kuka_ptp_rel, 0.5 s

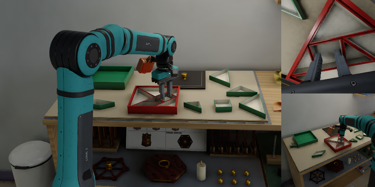R joints 4 7 103 0 70 -66, 713 -47 850, 0 0 -100, -89 46 0, 28. Camera -607 -612 1556, 80 42 -43, 43 -90 -6

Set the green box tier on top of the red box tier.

PTP_REL {A1 -5.67, A2 0.00, A3 -4.36, A4 0.01, A5 4.39, A6 -2.40}
